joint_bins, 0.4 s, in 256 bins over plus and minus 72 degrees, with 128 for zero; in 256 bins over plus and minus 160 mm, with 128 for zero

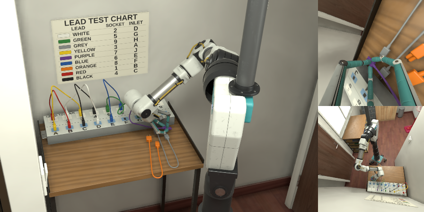R joints 17 73 -60 104 52 -96 12, 239 -607 845, -45 -45 -77, 76 26 -60, 10, tips 0 -5 195, 12 1 198, -15 6 198. Torso joints 518. Base. Camera 100 1110 2116, 9 -83 -56, -99 -12 3

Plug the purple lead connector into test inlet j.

127 131 129 132 129 128 129 0 128 128 128 128 128 128 128 128 128 128 128 128 128
